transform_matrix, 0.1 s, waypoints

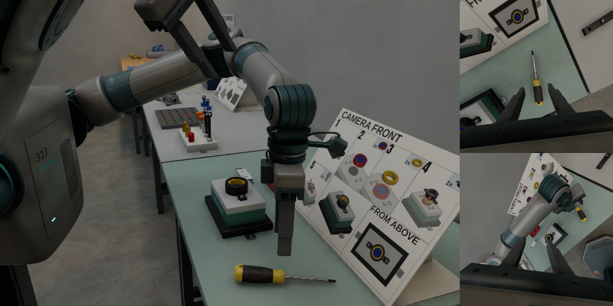R 455 -7 432, 45 45 -77, -55 -55 -64, 55. L 570 -97 107, 0 0 -100, -9 -100 0, 61. Base. Camera 449 -659 511, 3 93 -37, 100 -4 -1
right matrix: 0.704 -0.546 0.455 0.455 -0.710 -0.545 0.445 -0.007 0.005 -0.637 -0.771 0.432; gripper: 0.055
left matrix: 0.996 -0.094 0.002 0.570 -0.094 -0.996 0.001 -0.097 0.002 -0.001 -1.000 0.107; gripper: 0.061
base: 0.000 0.000 0.000

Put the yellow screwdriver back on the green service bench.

right matrix: 0.704 -0.545 0.455 0.455 -0.710 -0.546 0.445 -0.007 0.006 -0.637 -0.771 0.432
left matrix: 0.995 -0.097 -0.005 0.570 -0.097 -0.995 0.003 -0.097 -0.005 -0.002 -1.000 0.142
